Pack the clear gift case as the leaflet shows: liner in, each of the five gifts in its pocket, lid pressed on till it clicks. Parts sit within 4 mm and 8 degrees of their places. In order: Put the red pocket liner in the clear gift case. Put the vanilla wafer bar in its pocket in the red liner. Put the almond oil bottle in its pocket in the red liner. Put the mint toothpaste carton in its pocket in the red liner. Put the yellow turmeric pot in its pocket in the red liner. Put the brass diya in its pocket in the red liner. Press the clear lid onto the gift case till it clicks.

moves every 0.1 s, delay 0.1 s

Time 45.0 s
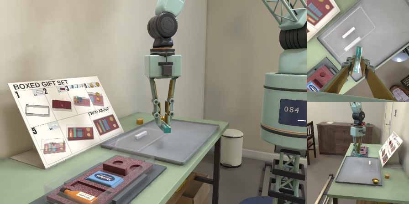C510 R505552463501600502596498527022e555363483

R471501451498485501500
R471501451498485501500
R471501451498485502500
R470501451498485502500
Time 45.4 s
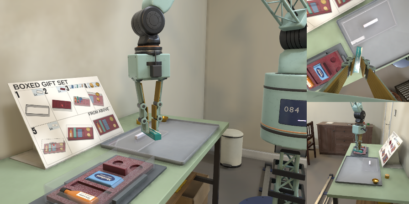C510 R494551443502600502588498548022e553371472

R471501451498485502500
R471501451498485501500
R470501451498485501500
R470501451498485502500
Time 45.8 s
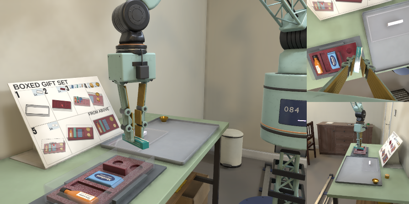C510 R482551422501600502576498566022e551381461

R470502451498485502500
R470502451498486502500
R471504453498486502500
R475509458498488502500
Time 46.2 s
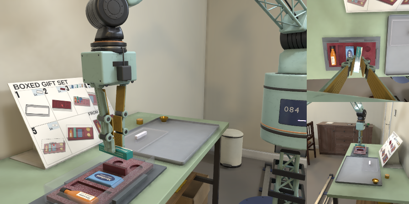C510 R470551402502600502560498580022e548395451

R478515464498491502500
R484521474
R489523484
R495520493
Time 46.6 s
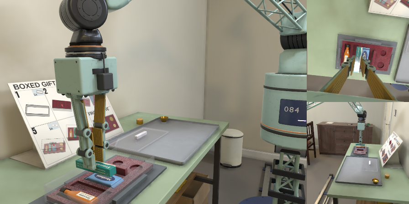C510 R461556387502600502549497587022e544413443

R498514498
R500509501
R500505501
R500503500
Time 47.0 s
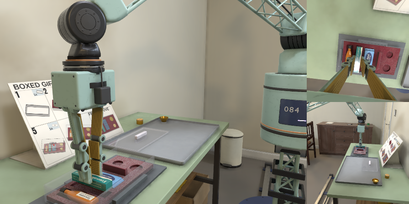C510 R460563385500600500549500587022e543417442

R500502500
R500502500
hold
hold
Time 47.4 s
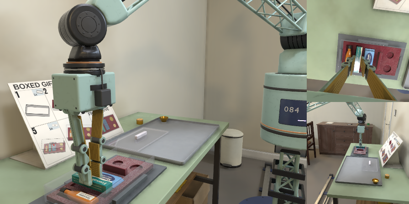C510 R460564385500600500549500587022e543418442

hold
R498501500
R497503500500499500500
R497505501
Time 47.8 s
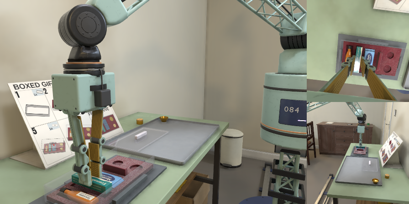C510 R459564385500600500549500587022e543418442

R499506501
R500506500
R500506500
R500504500
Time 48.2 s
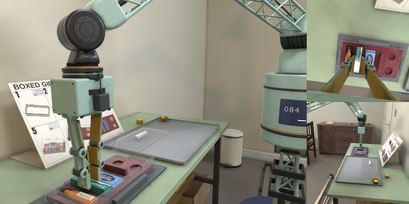C510 R459566385500600500548500588022e542420442

R500503500
hold
hold
hold
R500501500500500500515
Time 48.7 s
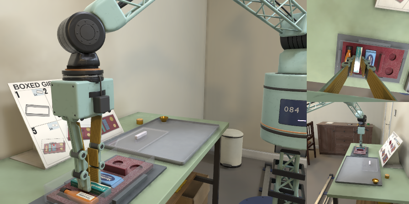C510 R459567385500600500548500588022e542421442

R500501500500500500505
hold
hold
hold
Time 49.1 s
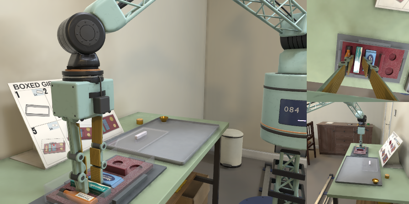C510 R459568385500600500548500588035e542421442

hold
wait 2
R500492500
R500483501
R502472507
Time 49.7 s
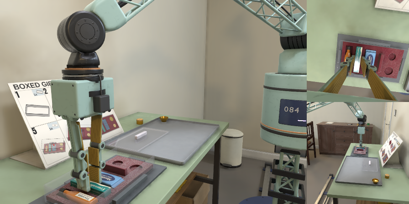C510 R459566385500600500548500588027e542420442

R503469516500500500522
R507472533
R510482548
R512491557
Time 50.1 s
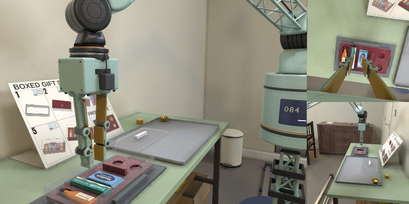C510 R461555394499600500548501588041e544407447

R513495558
R513498558
R513499558
R513500558
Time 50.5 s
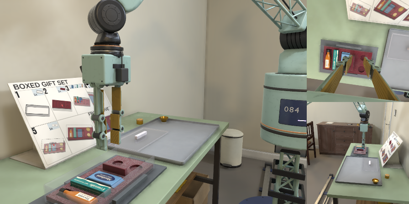C510 R466553418498600499548502588049e545391460

R513500559
R513500559
R513500558
R512500558
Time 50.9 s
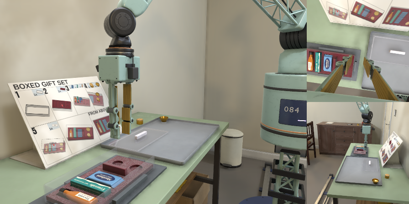C510 R471553443499600499548502588049e545381474

R512500558
R512500558
R513500558
R513500559
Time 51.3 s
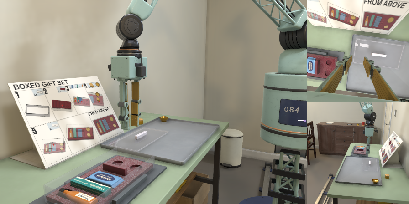C510 R476553467499600499548502588049e544374488

R512500558
R513500558
R512500558
R513499559
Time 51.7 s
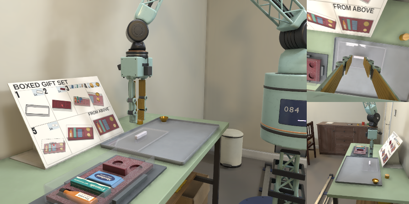C510 R481553491499600499548502588049e544369503

R512500559
R512501558
R510501558
R507500558
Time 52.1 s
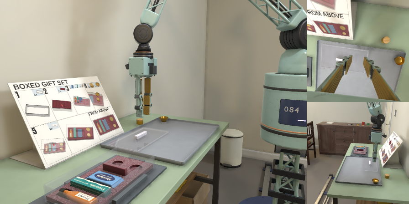C510 R486553515499600499548502588049e544365519

R502500559
R494500558
R487501555
R482506548
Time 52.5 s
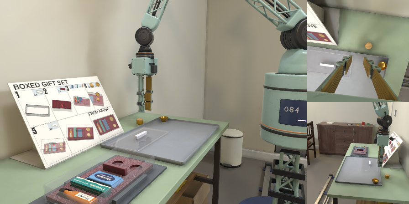C510 R486553539499600499548502588049e544365535

R481512540
R486519526
R491522515
R496519506
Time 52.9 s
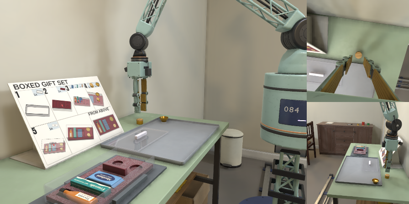C510 R480558554501600499548501588049e540371547

R498514502
hold
R500502500
hold
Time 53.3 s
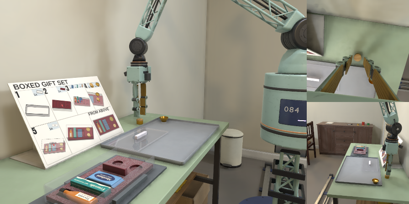C510 R479563555500600500548500588049e537376547

hold
R499505499
R498510499
R498514499
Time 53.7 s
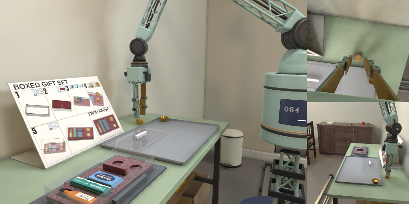C510 R479564555500600500548500588049e537376547

R499513500
R500510500
R500509500
R500506500
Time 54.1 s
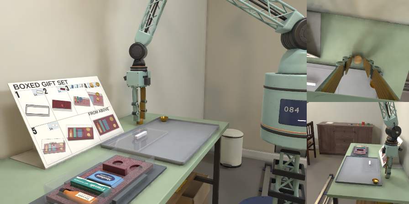C510 R479569555500600500548500588049e534380547

R500504500
hold
hold
R499500500500500500474
hold
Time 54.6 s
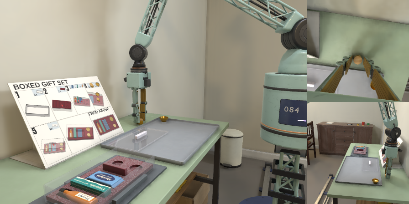C510 R479571555500600500548500588049e533382547

hold
hold
hold
hold
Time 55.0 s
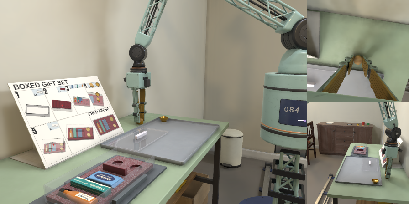C510 R478571555500600500548500588035e533382547

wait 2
R500492500
R500483500
R501471498
R504465494
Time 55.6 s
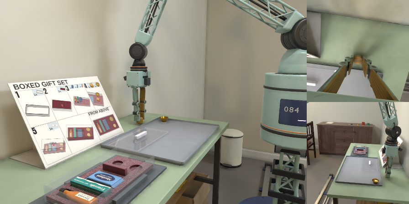C510 R478567555499600500548500588034e535379547

R510463482
R517467468
R520481455
R520493448
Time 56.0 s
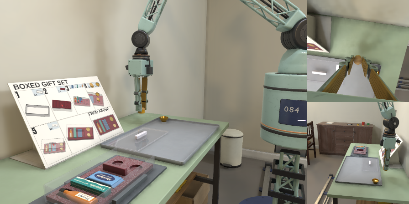C510 R482553548499600500548501588034e543367542

R515501444
R511501443
R505500442
R500501442
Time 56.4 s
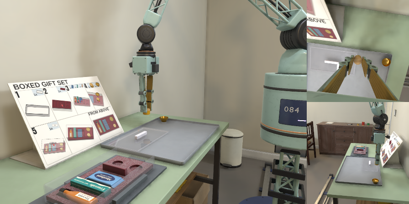C510 R489551525499600502548499588034e546363526

R498501441
R497501441
R497501441
R497501441
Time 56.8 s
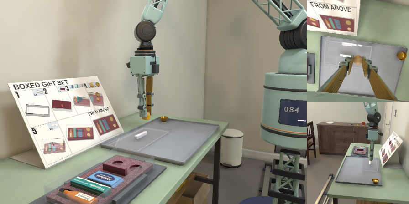C510 R489551501500600502548498588034e547364509

R497501441
R497500441
R497500442
R497501442
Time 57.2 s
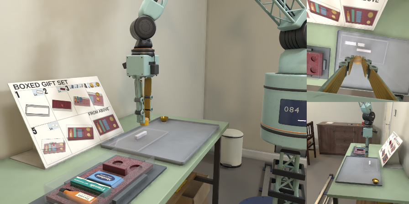C510 R488551477500600502548498588034e548367494

R497501442
R496501441
R496500441
R497501441
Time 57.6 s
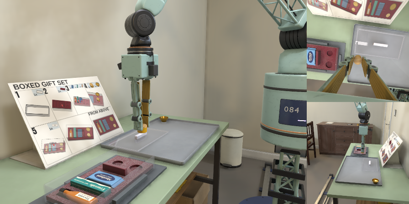C510 R487551453500600502548498588034e550371479

R497501441
R497502442
R497507448
R497513456
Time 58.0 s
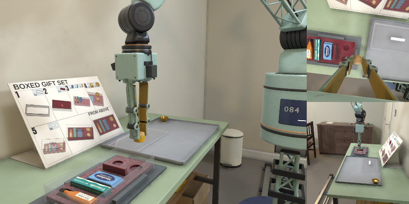C510 R486551429501600502548498588034e552377464

R498519467
R499522479
R499520490
R499516497
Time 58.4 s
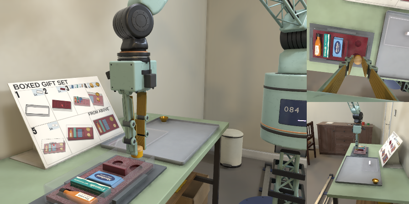C510 R485558414501600502548498588034e552386455

R499510500
R500506501
R500503501
hold
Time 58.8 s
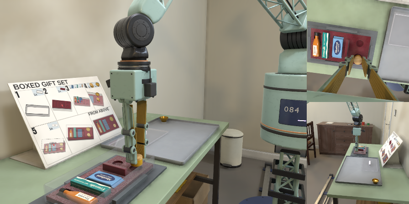C510 R485563413500600500548500588034e550389454

R500502500
hold
hold
hold
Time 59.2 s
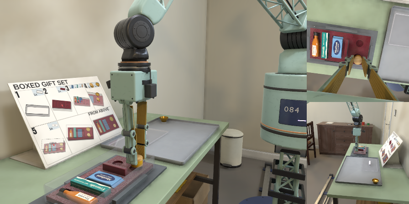C510 R485564413500600500548500588034e550389454

R499502500
R498505500500501500500
R498507500
R499507500
R500505500
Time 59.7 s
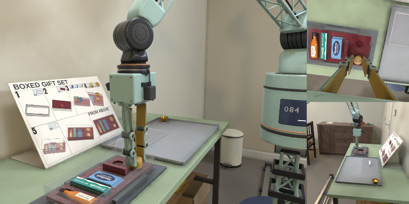C510 R485565413500600500549500587034e549391454

R500504500
hold
hold
hold
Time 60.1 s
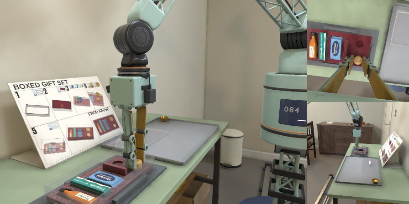C510 R485567413500600500549500587034e549392453

R500500500500500500515
R500500500500500500505
hold
hold
hold
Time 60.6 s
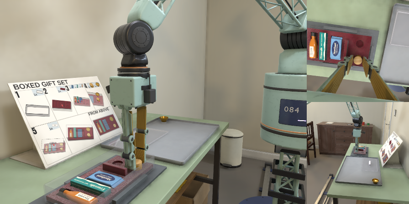C510 R485567413500600500549500587040e549392453

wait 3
R500492500
R501484501
R502473508
R503470517500500500524
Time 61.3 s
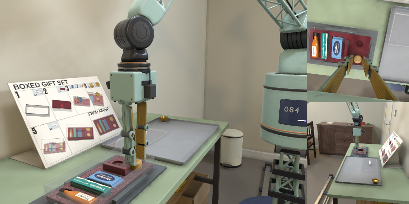C510 R485563414500600500549500587040e550389454

R506475534
R509483548
R510492557
R511496559
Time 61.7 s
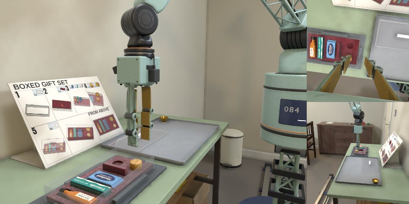C510 R487553429499600499549501587064e553377463

R511499559
R511500559
R511500559
R511501559
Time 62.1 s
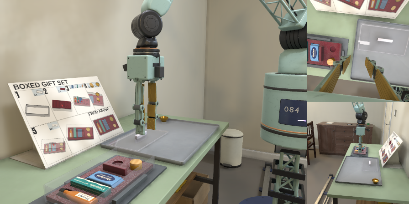C510 R492553453499600499549502587064e552369478

R511500559
R512501559
R512501558
R511500558
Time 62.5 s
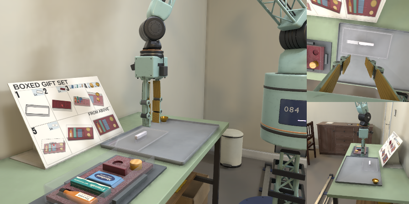C510 R496553478499600498549502587064e550364493

R511500559
R511500559
R511500559
R511500558
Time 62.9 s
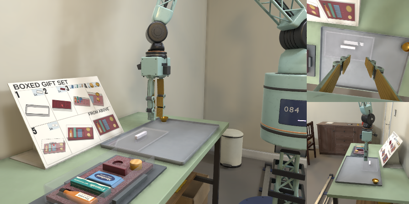C510 R501553502499600498549502587064e549361509

R511501558
R511501559
R511500559
R511501559
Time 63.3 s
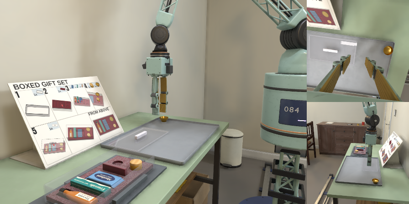C510 R505553526499600498549502587064e550359526

R510502558
R510504557
R510506551
R508509544
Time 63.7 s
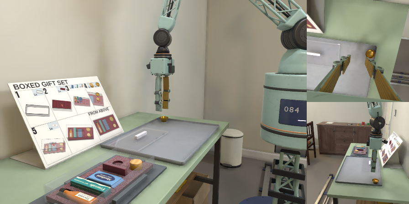C510 R509554550499600498549502587064e551358544

R506514534
R504516524
R502515513
R501511505
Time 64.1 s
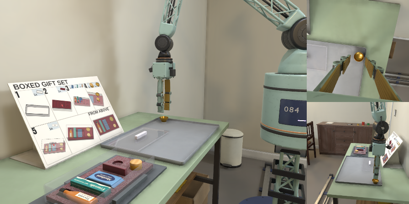C510 R512559563500600499549501587064e549362555

R500507501
R500503500
hold
hold
